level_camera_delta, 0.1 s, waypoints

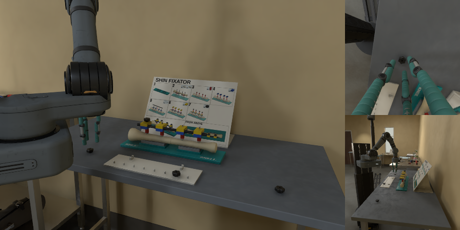R -321 366 986, 0 100 0, -62 0 79, 42. Base. Camera 1273, 1 26 97, 100 -2 0

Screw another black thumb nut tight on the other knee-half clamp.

R500520499500501501500 B500500500
